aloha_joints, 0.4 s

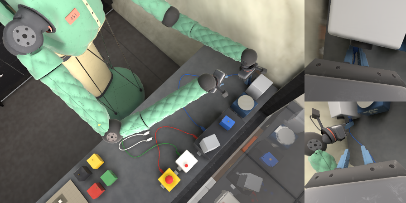R joints 46 19 -57 90 52 -60 66, 853 118 178, 34 58 -74, -10 -76 -64, 36. L joints 38 13 -21 66 25 -78 -7, 986 231 45, 32 -12 -94, -34 -94 0, 15. Torso joints 900. Base. Camera 825 -440 1336, -22 24 -95, 89 44 -9
[0.655, 0.228, -0.362, 1.150, 0.437, -1.364, -0.118, 0.13, 0.802, 0.328, -0.991, 1.569, 0.908, -1.039, 1.151, 0.33, 0.900, 0.000, 0.000, 0.000]

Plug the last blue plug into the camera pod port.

[0.654, 0.228, -0.361, 1.150, 0.436, -1.356, -0.119, 0.00, 0.802, 0.328, -0.991, 1.567, 0.909, -1.038, 1.150, 0.33, 0.900, 0.000, 0.000, 0.000]
